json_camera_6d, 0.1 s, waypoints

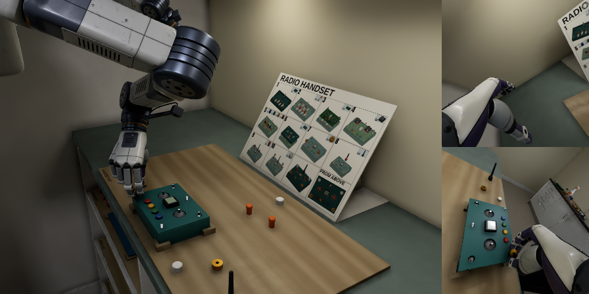R -196 100 884, 1 92 39, -7 39 -92, 14, tips 15 32 124, 24 60 125, 6 62 125, -10 40 63, -21 39 57. L -107 -279 1263, 1 92 40, -82 23 -52, 96, tips 15 12 123, 21 -106 124, 4 -106 125, -13 -106 122, -28 -104 102. Base. Camera 509, 0 -92 -39
{"right": {"position": [-0.196, 0.100, 0.884], "rotation": [0.997, 0.021, -0.072, -0.075, 0.390, -0.918], "gripper": 0.014, "thumb": [0.015, 0.032, 0.124], "index": [0.024, 0.060, 0.125], "middle": [0.006, 0.062, 0.125], "ring": [-0.010, 0.040, 0.063], "little": [-0.021, 0.039, 0.057]}, "left": {"position": [-0.107, -0.279, 1.263], "rotation": [0.568, 0.324, -0.756, -0.823, 0.229, -0.520], "gripper": 0.096, "thumb": [0.015, 0.012, 0.123], "index": [0.021, -0.106, 0.124], "middle": [0.004, -0.106, 0.125], "ring": [-0.013, -0.106, 0.122], "little": [-0.028, -0.104, 0.102]}, "base": [0.000, 0.000, 0.000]}

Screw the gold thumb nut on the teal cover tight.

{"right": {"position": [-0.196, 0.100, 0.884], "rotation": [0.704, 0.279, -0.653, -0.710, 0.284, -0.644], "gripper": 0.000, "thumb": [0.017, 0.043, 0.121], "index": [0.023, 0.054, 0.123], "middle": [0.006, 0.055, 0.123], "ring": [-0.009, 0.040, 0.059], "little": [-0.020, 0.040, 0.054]}, "left": {"position": [-0.107, -0.279, 1.263], "rotation": [0.576, 0.320, -0.752, -0.818, 0.230, -0.528], "gripper": 0.096, "thumb": [0.015, 0.012, 0.123], "index": [0.021, -0.106, 0.124], "middle": [0.004, -0.106, 0.125], "ring": [-0.013, -0.107, 0.122], "little": [-0.028, -0.104, 0.102]}, "base": [0.000, 0.000, 0.000]}
